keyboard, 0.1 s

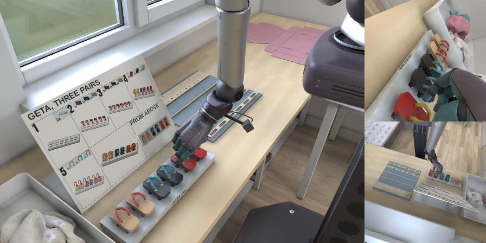R 8 634 650, -34 92 19, -56 -3 -83, 26, tips 15 19 124, 15 75 126, 7 43 73, -9 40 65, -22 40 58. Base. Camera 703, 0 61 79, 100 0 0

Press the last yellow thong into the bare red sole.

> d2 r10 w10 z3 thumb 0 -1 0 index 0 1 0 little 1 -1 2
